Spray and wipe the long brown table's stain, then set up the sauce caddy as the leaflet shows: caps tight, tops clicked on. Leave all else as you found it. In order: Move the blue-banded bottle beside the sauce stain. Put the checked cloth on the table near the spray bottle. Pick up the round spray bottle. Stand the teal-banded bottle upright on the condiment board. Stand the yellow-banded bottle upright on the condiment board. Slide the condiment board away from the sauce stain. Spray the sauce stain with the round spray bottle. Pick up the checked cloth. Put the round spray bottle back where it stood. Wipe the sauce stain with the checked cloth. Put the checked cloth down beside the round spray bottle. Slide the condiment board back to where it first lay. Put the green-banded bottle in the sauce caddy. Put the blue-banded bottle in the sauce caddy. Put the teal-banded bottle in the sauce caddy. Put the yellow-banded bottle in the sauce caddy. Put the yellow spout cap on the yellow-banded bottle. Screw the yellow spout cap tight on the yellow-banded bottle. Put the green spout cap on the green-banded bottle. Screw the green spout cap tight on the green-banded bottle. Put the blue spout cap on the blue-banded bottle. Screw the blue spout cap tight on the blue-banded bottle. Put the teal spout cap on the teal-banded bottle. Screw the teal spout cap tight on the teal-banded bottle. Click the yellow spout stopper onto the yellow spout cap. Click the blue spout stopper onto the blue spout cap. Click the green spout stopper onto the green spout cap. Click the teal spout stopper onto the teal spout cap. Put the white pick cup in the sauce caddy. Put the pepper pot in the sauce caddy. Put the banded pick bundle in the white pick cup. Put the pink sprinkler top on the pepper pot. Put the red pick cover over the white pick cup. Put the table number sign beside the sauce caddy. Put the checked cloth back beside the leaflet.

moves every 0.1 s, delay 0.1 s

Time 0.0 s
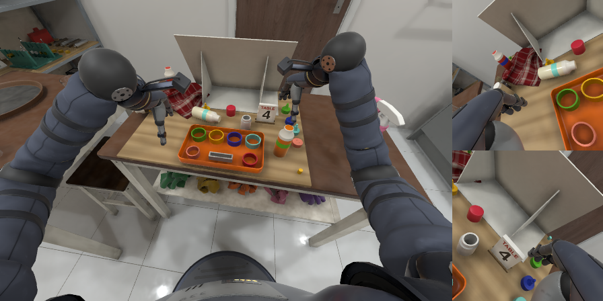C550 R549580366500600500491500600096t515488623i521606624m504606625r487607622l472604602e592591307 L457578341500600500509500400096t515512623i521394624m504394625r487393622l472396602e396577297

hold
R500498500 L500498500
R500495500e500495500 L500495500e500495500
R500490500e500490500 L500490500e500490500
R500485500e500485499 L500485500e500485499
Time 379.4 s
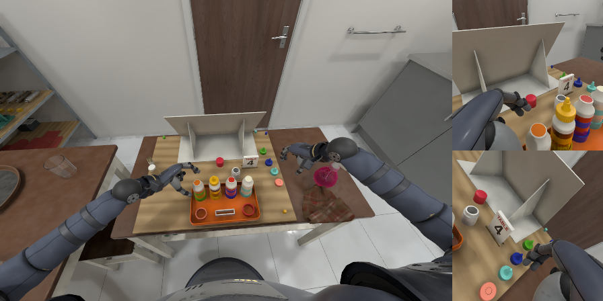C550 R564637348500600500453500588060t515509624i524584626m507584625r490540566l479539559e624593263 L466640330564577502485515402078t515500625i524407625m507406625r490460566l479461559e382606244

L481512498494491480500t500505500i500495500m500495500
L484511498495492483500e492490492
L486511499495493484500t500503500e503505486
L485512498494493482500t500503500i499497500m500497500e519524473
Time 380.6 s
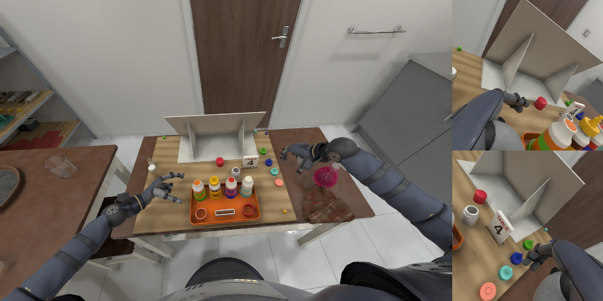C550 R564637348500600500453500588060t515509624i524584626m507584625r490540566l479539559e624593263 L454648328593535511511500401094t515508624i524398625m507399625r490460566l479461559e387612227

Lt500503499i498497499m498497500r499495533l501502520
Lt500503499i497497499m498496500r497461553l498484543
Lt500503499m498497500r499441545l493450544
Lm499498500r499441520l490438522
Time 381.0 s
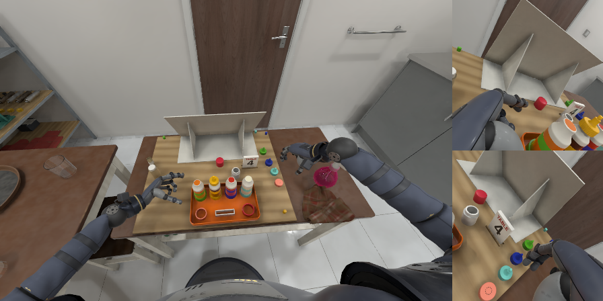C550 R564637348500600500453500588060t515509624i524584626m507584625r490540566l479539559e624593263 L454648328593535510511500401096t515511623i521396625m505395625r490441614l478455595e387612227

Lr498472502l495458501
Lr499486498l500481494
Ll501491495
hold
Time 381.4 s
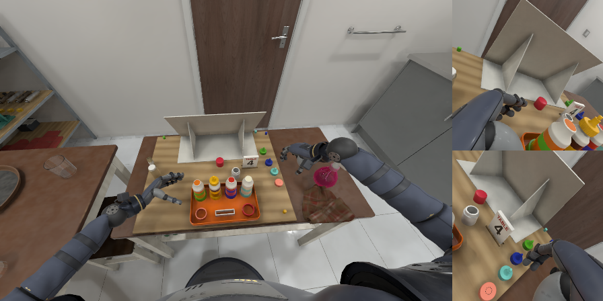C550 R564637348500600500453500588060t515509624i524584626m507584625r490540566l479539559e624593263 L454648329593535510511500401096t515512623i521395624m504394625r488396622l472400605e387612227

hold
Ll501500500
Ll500501501
Ll500501501
Ll500499500
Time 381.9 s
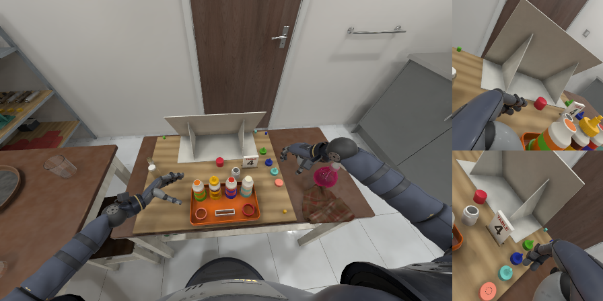C550 R564637348500600500453500588060t515509624i524584626m507584625r490540566l479539559e624593263 L454648329593535510511500401096t515512623i521395624m504394625r487393622l472396602e387612227

hold
hold
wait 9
R489489497500492500500 L508501501t500495502i500503501r500505500l500502501
R476479495500483500500t500501500m500499500 L518502502t500489503m500501500r500506500l500503502
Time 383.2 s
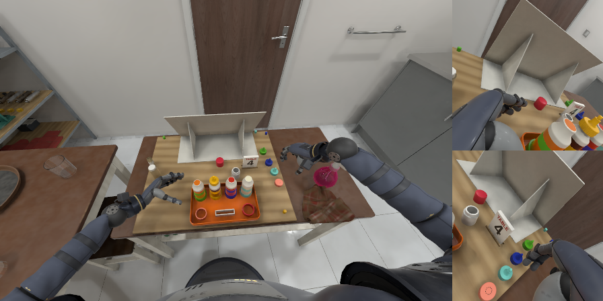C550 R564637348500600499452500588060t515509624i524584626m506584625r490540566l479539559e624593263 L454648329593536511511500401096t515512623i521395624m504394625r487394622l472397603e387612227

R466481493500476500500 L531505504t500495501m500503500r500502500
R460489492500472500500 L539508505t500497500i500505500m500505500r500504500l500502501
R457493492500470500500 L544508505t500500499m500505500l500502501
R457493491500469501500t500501500 L544507505t500496500i500504500m500505500l500503501e503502531
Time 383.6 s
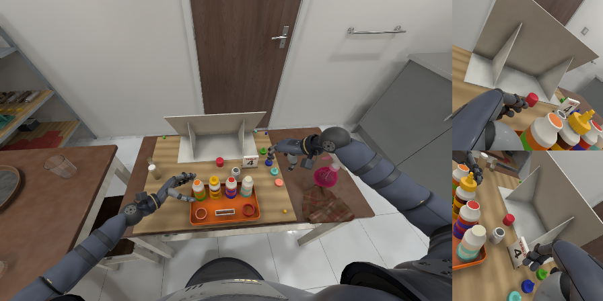C550 R549630345500600500423500564059t515509624i524584626m506584626r490540566l479539559e621594271 L468651330593535510511500401090t515505625i521401626m504398625r488400622l473401605e390615232

R457493491500469501500i499499500 L541506504i500504500m500505500r500504500l500502501
R456493491500469500500i499501500 L534505504t500495500i500505500m500505500
R456494492500469500500t500505500i499498500m500497500r500500499l500500499 L519503502t500496500i500504500m500505500r500504500l500504502
R457494492499470500500t500501500i500501500m500499500r499500500l500501500 Lt500496500i500504500m500505500r500504500l500503501
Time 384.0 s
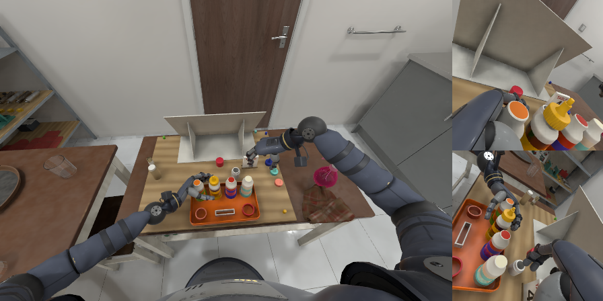C550 R530627341500600500403500523059t515510624i523584626m506583626r490540566l479539559e611598284 L484652332593535511511500401079t515500625i521407625m504404625r488404622l472403606e390613247

R456493491499470500500t500505500i500498500m500498500r500500499 Lt500496500i500505500m500505500r500504500l500504502
R457492490500469501500t500499500m500501500r500500501l500500501 Lt500501500m500505500r500504500l500505502
R457493491500469501500 Li500505500m500505500r500504500l500505501
R457494491500470500500 Li500505500m500505500r500504500
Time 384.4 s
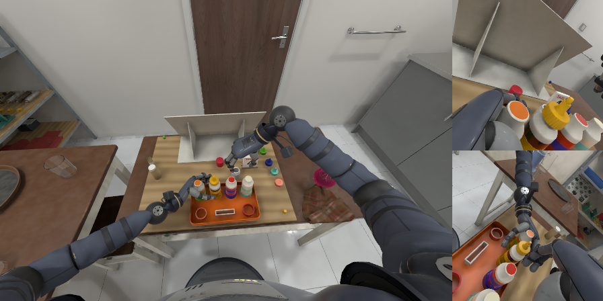C550 R512624337500600500403500477054t515513624i523582626m506582626r490540566l479539560e595600298 L485653332593535511511500401071t515497625i521412625m504411625r488409622l473410609e389612250

R457494491500470500500 Li500505500m500505500r500504500l500504500
R458495491500470500500 Li500505500m500505500r500504500l500504500
R463503492500474500500m500499500 Li500505500m500505500r500504500l500504500
R471510494500480500500 Li500505500m500505500r500505500l500504500
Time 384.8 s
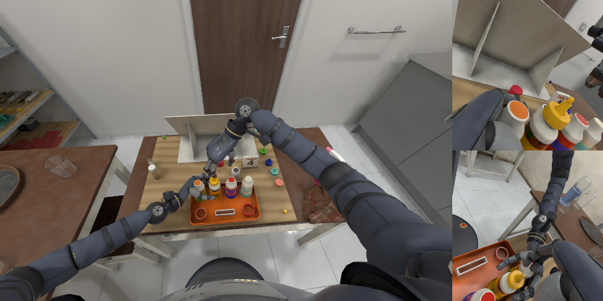C550 R494622333500600500422500437056t515512624i523582626m506583626r490540567l478539560e575598310 L485653332593536510511500401066t515499625i521418625m504417625r488415622l473416609e389612250

R484509497500489500500 Li500505500m500505500r500505500l500504500
Li500505500m500505500r500505500l500504500
Li500505500m500505500r500505500l500504500
R501500499500500501500 Li501505500m500505500r500505500l500504500
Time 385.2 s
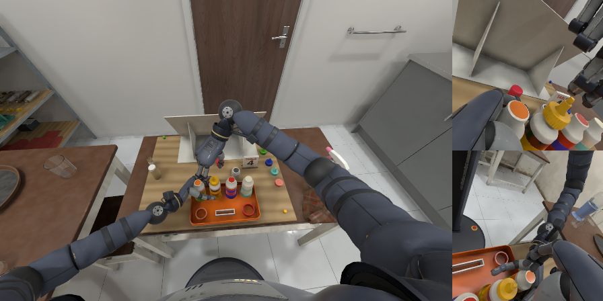C550 R488625332500600500432500427055t515512624i523582626m506582626r490540567l478539560e565597313 L485653332593535510511500401060t515499625i520425625m504423625r488421622l473421609e389612250

Li501505500m500505500r500505500l500504500
R500500500500500500500 Li500501500m500505500r500506500l500504500
Lm500505500r500506500l500504500
Lm500505500r500506500l500504500
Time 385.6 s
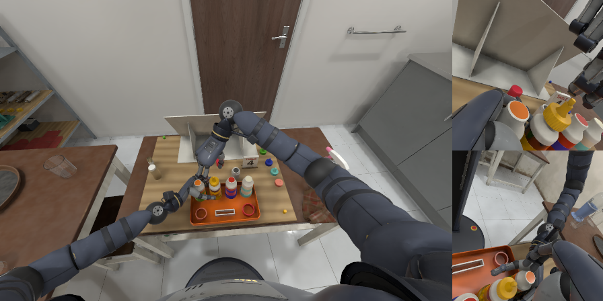C550 R488625332500600500432500427055t515512624i523582626m506582626r490540567l478539560e565597313 L485653332593535510511500401055t515499625i521428626m504429625r488428622l473427609e389612250

Lm500502500r500506500l500504500
Lt500493500i500505499m500501499l500505500
Lt500482500i500510498m500504498l500503500
Lt501472498i500514496m500507497
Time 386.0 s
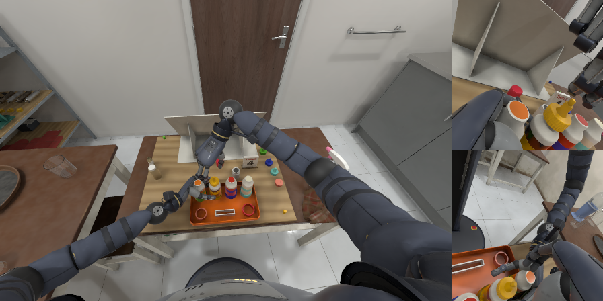C550 R488625332500600500432500427055t515512624i523582626m506582626r490540567l478539560e565597313 L485653332593535511511500401049t515495625i521430625m504431625r488434622l473432609e389612250

Lt501476498i500512497
Lt502474494i499519495m500514497r500503500l500503500
Li499520495m500515497r500510500l500510500
Lt502474494i499522495m500515497r500510500l500510500
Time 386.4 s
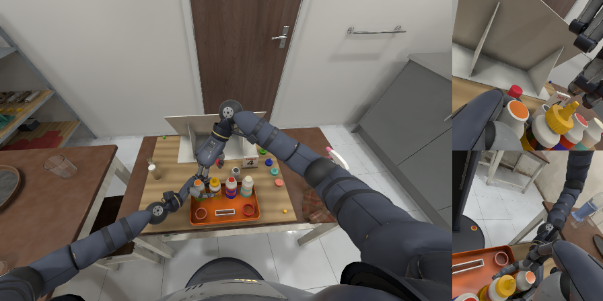C550 R488625332500600500432500427055t515512624i523582626m506582626r490540567l478539560e565597313 L485653332593535511511500401036t515485625i521434625m504435625r488436622l472434609e389612250

Lt502473494l500504499
Lt502471494i499519494r500505498l501502499
hold
Lt502470493r500505498l500499500
